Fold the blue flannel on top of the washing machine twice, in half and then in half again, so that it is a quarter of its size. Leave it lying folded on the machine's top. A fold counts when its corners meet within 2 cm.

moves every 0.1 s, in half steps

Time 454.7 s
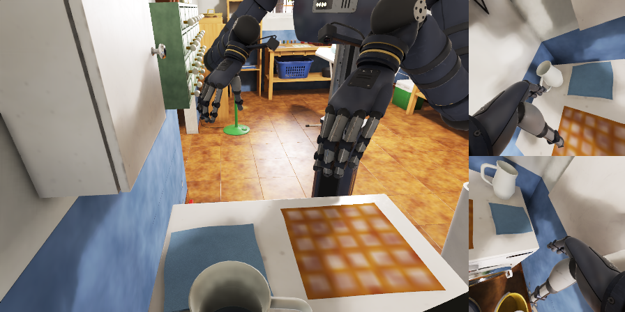C530 R493564424500600500433500426096t515488623i521606624m504606625r487607622l472604602e482545513 L541556348500600500567500574096t515512623i521394624m504394625r487393622l472396602e622552385

hold
Rm500498500
Ri498500500m500481499r500489501l500498501
Ri496500500m500456485r500458494l502476507
Ri495500500m502446462r502437467l506446496
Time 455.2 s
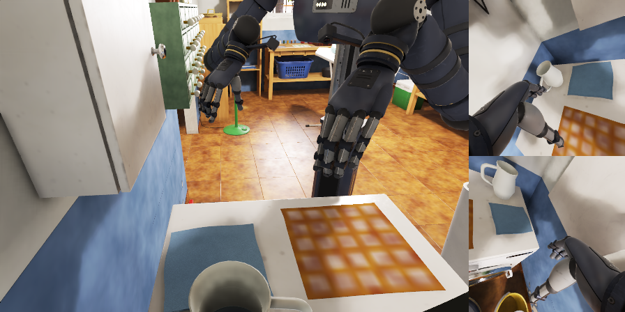C530 R493564424500600500433500426085t515488623i518605624m504570616r487574619l473587608e482545514 L541556348500600500567500574096t515512623i521394624m504394625r487393622l472396602e622552385

Rm502461457r503452448l507440467
Ri498500500m502485471l505464455
Rm501496488l501491467
Rm500499494l500501486
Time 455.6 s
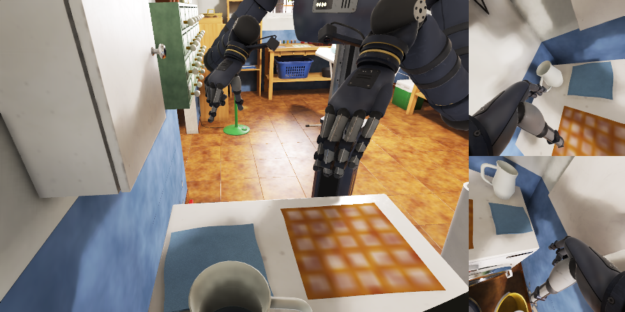C530 R493564424500600500433500426072t515488623i515605624m506543578r490540571l479538564e482545514 L541556348500600500567500574096t515512623i521394624m504394625r487393622l472396602e622552385

Rt500501500i500499500m500500496r500501495l500501495
R504496486502496500500t500509501i500491501l500501497 L502494500500504500500
R514490466502488500500t500514501i500488501r500500497 L506482499500510500500
R521484443504482503500t500515501i500485501 L509472495500514502500
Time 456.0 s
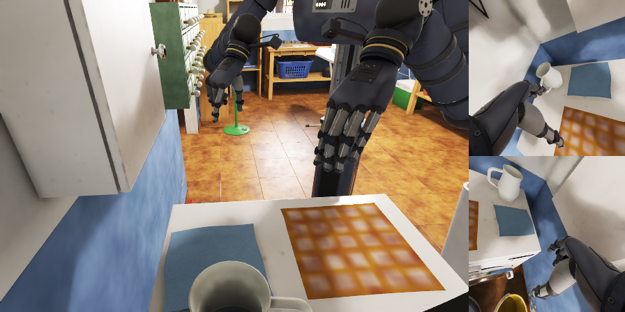C530 R495563420500600501437501422055t515499624i515594625m506544575r490540566l478539560e482545509 L542553348500600500571500570096t515512623i521394624m504394625r487393622l472396602e622551384

R526480425505476505500t500513500i500486500 L513464494500520502500
R528476411505470505500t500513500i500487500 L515458494498524502500
R528470403504468503500t500507500i500495500m500500499 L515454494498526502500
R518466402502466502500t501521498i501482498m500500497r500501498l501500498 L515452494500526502500
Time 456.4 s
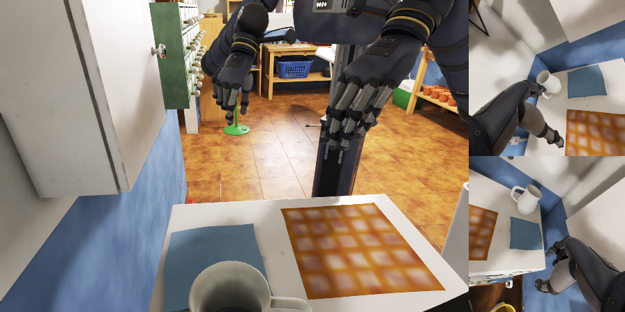C530 R501557400496600505456502410034t515513624i515580625m506544574r490540566l478539559e482544489 L545543347498600498583502556096t515512623i521394624m504394625r487393622l472396602e625547379

R503462403500464502500t500501500i500497500m500500499r499500500l501500500 L517450495500526502500
R489458407496464501500t501516497i501483497m500500499r500500499l500500499 L515450496500528502500
R474454409492466499500t499494501i499507501m500500502r500500501l500500501 L515452496500528502500
R461452413490466496500 L515452494500526502500
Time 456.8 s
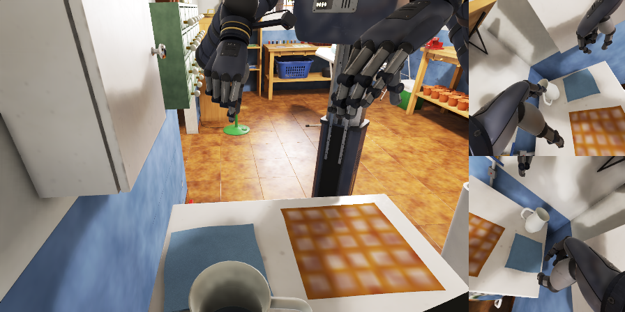C530 R497548379495600501482500402021t515522624i515572625m506544574r490540565l479539559e481535472 L549533346496600498593504538096t515512623i521394624m504394625r487393622l472396602e626542373

R453452415491468494500 L515450494500526502500e518460462
R452454423491470494500t500496500 L515454496500524500500e522458463
R458460432493472495500 L513462496500520500500e517464472
R465466444493478495500 L509472495502516502500e518470479
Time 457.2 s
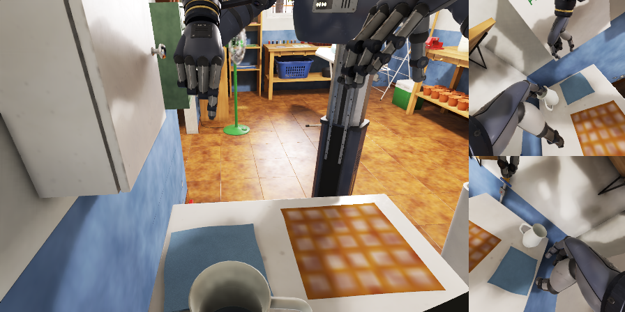C530 R488539362499600496505496400031t515515625i515578626m506544575r490540566l479539560e478524462 L552523344495600498598505521096t515512623i521394624m504394625r487393622l472396602e629534366

R467472454492482497500 L507478497502512502500e517474482
R478480472494488497500 L504486499500508500500e510484489
R489492490
hold
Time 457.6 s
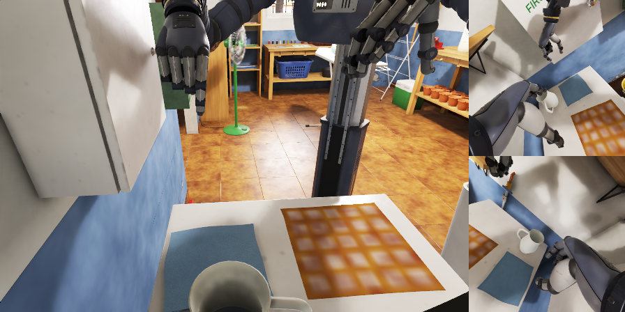C530 R485536357501600493512493401031t515515625i515578626m506544575r490540566l479539560e479519457 L552521344495600499599505516096t515512623i521394624m504394625r487393622l472396602e632530363

R500500502
L502500502
R500502500 L502502500
R500508500e496506501 L500508500e502510500
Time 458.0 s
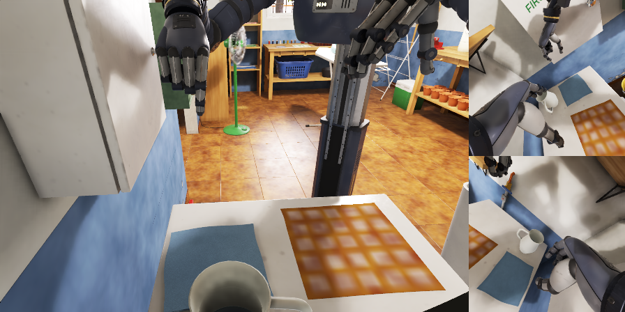C530 R485536357501600493511493401031t515515625i515578626m506544575r490540566l479539560e479519457 L552521344495600499599505516096t515512623i521394624m504394625r487393622l472396602e632530363

R500518500e496516501 L500518500e500520500
R500526500e498526500 L500526500e500528500
R500534500e500534500 L498534500e500536500
R500544500e500542500 L500544500e502542502
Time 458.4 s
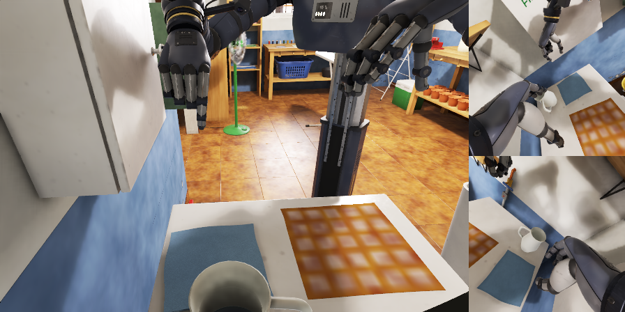C530 R485543357501600493511493401031t515515624i515578626m506544575r490540566l479539560e478525458 L552528344495600499598505516096t515512623i521394624m504394625r487393622l472396602e632536363

R500550500e502546502 L500550500e505546505
R500548500e502544502 L500546500e505544505
R500540500e500540500 L500540502e502540502
R500538502e500540500 L500538502e500540500
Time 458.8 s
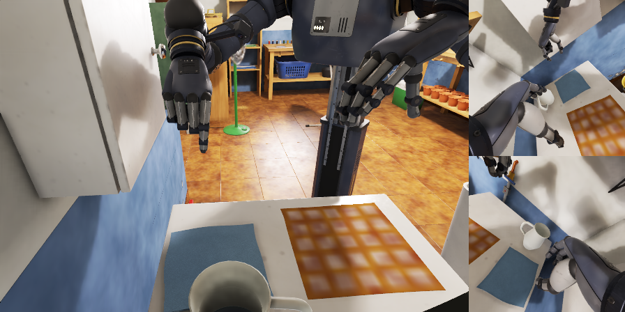C530 R485553357501600493511493401031t515515624i515578626m506544575r490540566l479539560e478534458 L552538344495600499598505517096t515512623i521394624m504394625r487393622l472396602e633545364

R500540502e500540500 L500540500e500540500
R500538500e500538500 L500538500e500538500
R500536500e500536500 L500534500e500538498
R500538500e500538500 L500538500e500538500
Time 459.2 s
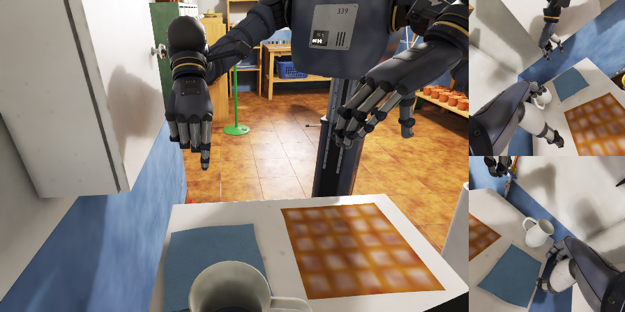C530 R485562357501600493511493401031t515515625i515578626m506544575r490540566l479539560e478543458 L552547344495600499598505516096t515512623i521394624m504394625r487393622l472396602e633554364

R500538500e500540500 L500538500e502540500
R500538500e500540500 L500538502e500540500
R500540500e500540500 L500540500e500540500
R500540500e500540500 L500540500e500540500
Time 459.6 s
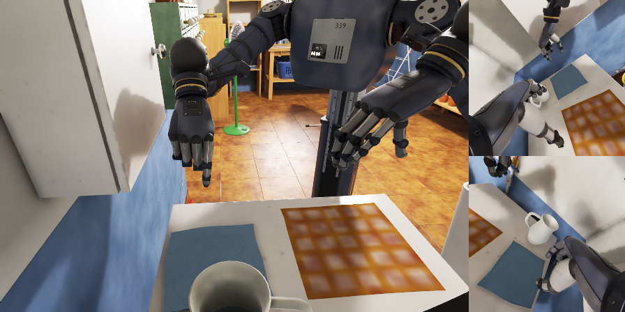C530 R485569357501600493511493401031t515515625i515578626m506544575r490540566l479539560e478552458 L552555344495600499598505517096t515512623i521394624m504394625r487393622l472396602e633563364

R500540502e500540500 L500540500e502540500
R502538502e500540500 L500538502e500540500
R500536500e500538500 L500536502e500540500
R500538500e500538500 L500538500e500540500
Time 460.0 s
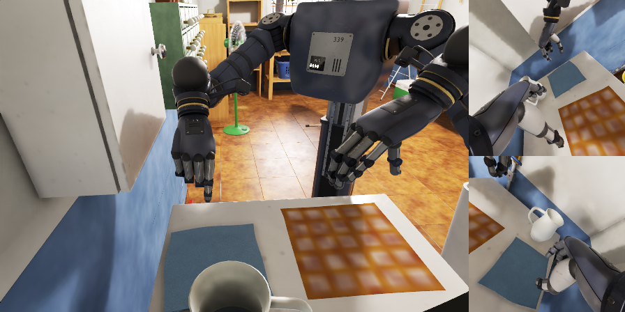C530 R485579357501600493511493401031t515515625i515578626m506544575r490540566l479539560e478560458 L552564344495600499598505517096t515512623i521394624m504394625r487393622l472396602e633571364

R500540500e500540500 L500540500e502540500
R500540500e500540500 L500540500e500540500
R500538500e500538500 L500536500e500540500
R500538500e500538500 L500536500e500538500
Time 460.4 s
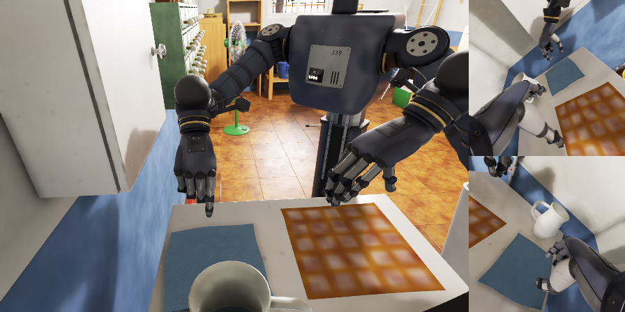C530 R485588357501600493511493401031t515515625i515578626m506544575r490540566l479539560e478569458 L552573344495600499598505517096t515512623i521394624m504394625r487393622l472396602e633580364

R500538500e500538500 L500538500e502538500
R500536500e500538500 L500538500e500538500
R502536500e500538500 L500536500e500538500
R500536502e498538500 L500536500e500538500
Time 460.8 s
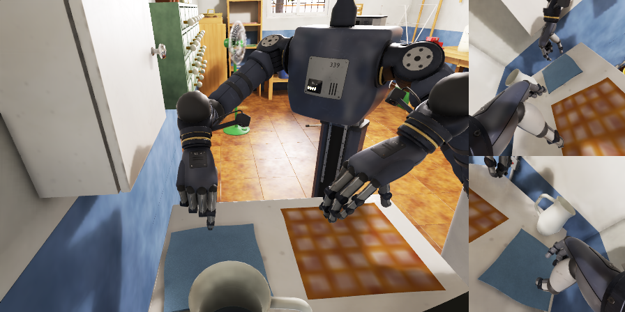C530 R485596357501600493511493401031t515515624i515578626m506544575r490540566l479539560e478577458 L552582344495600499598505517096t515512623i521394624m504394625r487393622l472396602e633588364

R500532502e498536500 L500532502e498536498
R500522500e498530498 L500522502e495530495
R500512500e498518498 L500512500e497518495
hold
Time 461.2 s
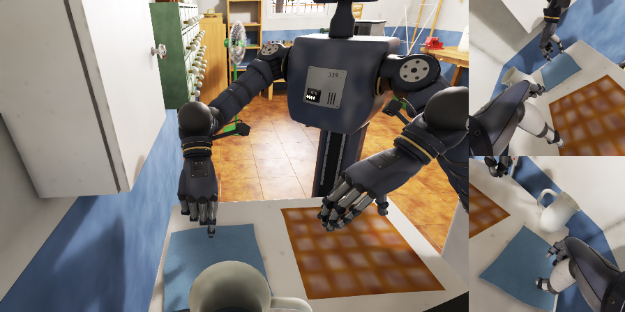C530 R485600357501600493511493401031t515515625i515578626m506544575r490540566l479539560e478584457 L552586344495600499598505517096t515512623i521394624m504394625r487393622l472396602e632595363

hold
hold
hold
R500506498 L500502500
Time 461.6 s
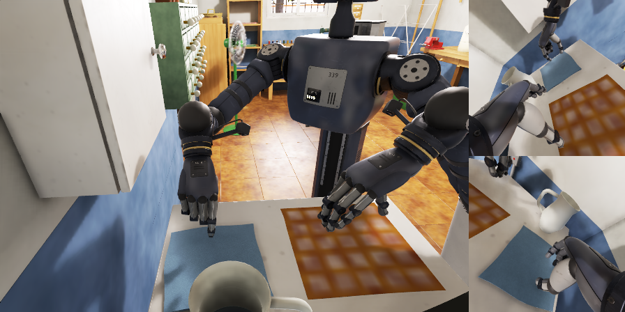C530 R485600357501600493511493401031t515515625i515578626m506544575r490540566l479539560e478584457 L552586344495600499598505517096t515512623i521394624m504394625r487393622l472396602e632594363

R502520488504500501500
R504538476506498501500
R505554470506498501500
R504562474506500501500
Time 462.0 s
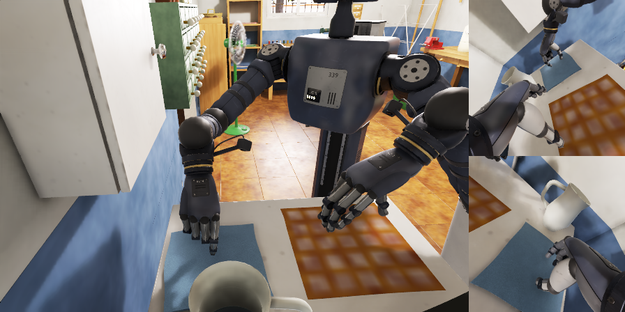C530 R486610352501600497512497401031t515515624i515578626m506544575r490540566l479539560e481584454 L552586344495600499598505517096t515512623i521394624m504394625r487393622l472396602e632595363

R502548486
R503526496
R500510502500500502500
R500504502
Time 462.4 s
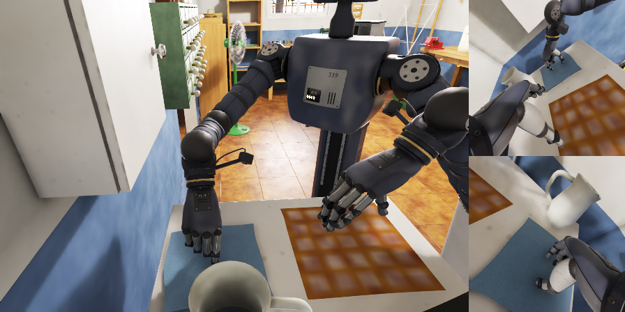C530 R486615351500600498512498401031t515515624i515578626m506544575r490540566l479539560e484585452 L552586344495600499598505517096t515512623i521394624m504394625r487393622l472396602e632595363

hold
hold
hold
R500504500
hold
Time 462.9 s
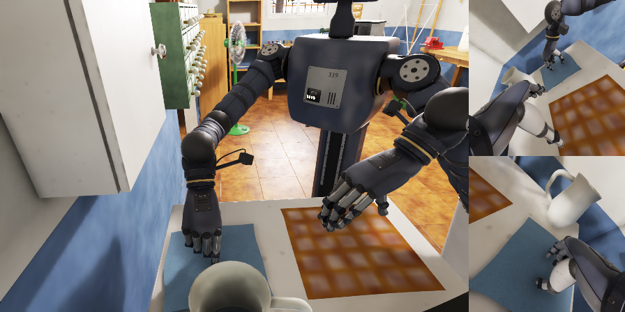C530 R486615351500600498512498401031t515515624i515578626m506544575r490540566l479539560e484585453 L552586344495600499598505517096t515512623i521394624m504394625r487393622l472396602e632595363

R500504500
R500506500
hold
R500506500
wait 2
R499506506
R499506516t500501500
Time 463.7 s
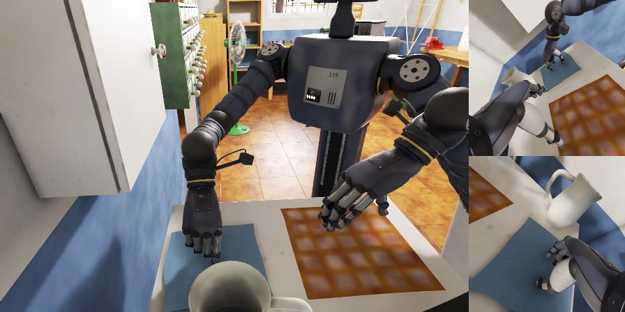C530 R486616351500600498512498401030t515516624i515579626m506544575r490540566l479539560e484586453 L552586344495600499598505517096t515512623i521394624m504394625r487393622l472396602e632595363

R498506528500502498500
R498508538500504498500
R497508544t501497500
R498508548502502500500
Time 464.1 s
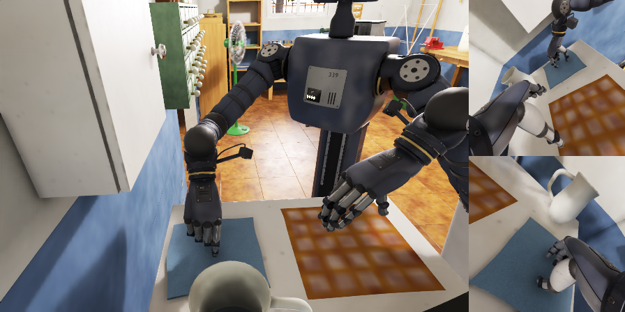C530 R485616359500600498510498401028t515518624i515579626m506544575r490540566l479539560e481589459 L552586344495600499598505517096t515512623i521394624m504394625r487393622l472396602e632595363

R498510552502504500500t501495500
R498510552i501499499
R498510552500502498500t500495501
R498510552502502498500i500498500
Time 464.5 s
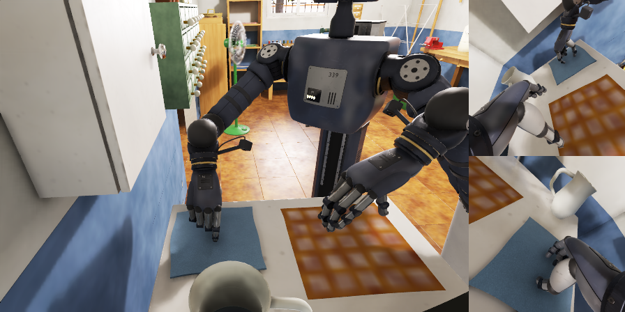C530 R485616370500600498508498400029t515517624i516578625m506544575r490540566l479539560e477594469 L552586344495600499598505516096t515512623i521394624m504394625r487393622l472396602e632595363

R498510552502504498500
R498510552t501495501
R498510550502502500500t501495501
R497512544502502500500
